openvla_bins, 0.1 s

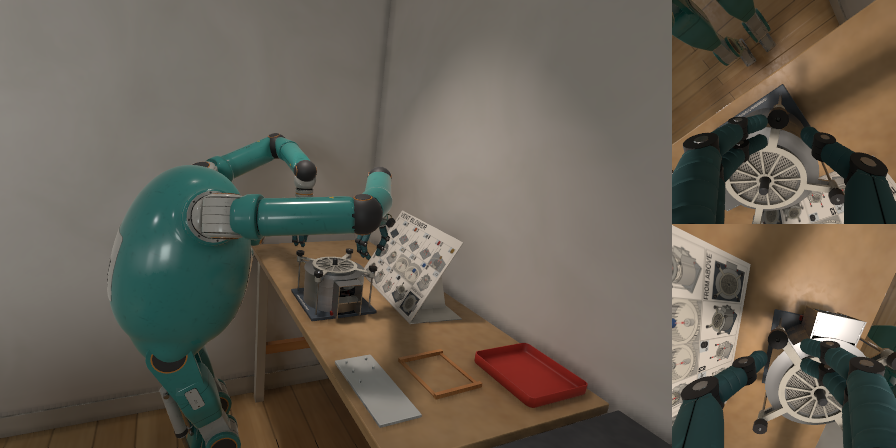R 113 90 1301, -7 96 26, -80 10 -59, 33, tips 0 -26 145, 12 25 146, -12 24 147. L -115 54 1405, -7 96 26, 25 -24 94, 33, tips 0 26 145, 12 -25 146, -12 -25 146. Base. Camera 615, 8 -96 -25

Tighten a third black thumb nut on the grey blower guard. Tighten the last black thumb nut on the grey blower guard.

130 132 130 130 112 124 67 128 128 128 128 128 128 128 128 128 128 129 128 128 126 127 69 128 128 128 128 128 128 128 128 128 128 128 128
